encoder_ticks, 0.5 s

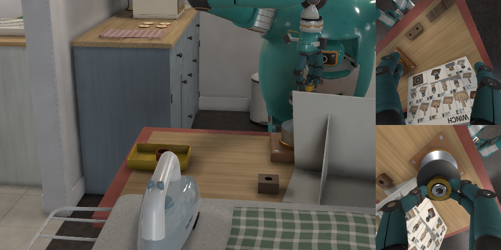R joints 116 69 -77 119 108 -88 -62, 408 -149 210, 0 0 -100, -73 68 0, 35, tips 0 -26 145, 12 25 146, -12 25 146. L joints 117 62 -65 95 -71 106 106, 479 151 303, 0 0 -100, 75 67 0, 126, tips 0 75 145, 12 -74 147, -12 -74 147. Torso joints 435. Camera 1777 -532 610, -93 4 -35, 4 100 0
3371,2838,1173,3406,3276,1043,1348,35,0,-26,145,12,25,146,-12,25,146,3380,2748,1313,3132,1235,3253,3252,126,0,75,145,12,-74,147,-12,-74,147,435

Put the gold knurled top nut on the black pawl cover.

3394,2841,1135,3407,3284,1063,1806,20,0,-4,137,12,8,140,-12,10,141,3378,2747,1311,3132,1234,3251,3252,126,0,75,145,12,-74,147,-12,-74,147,436
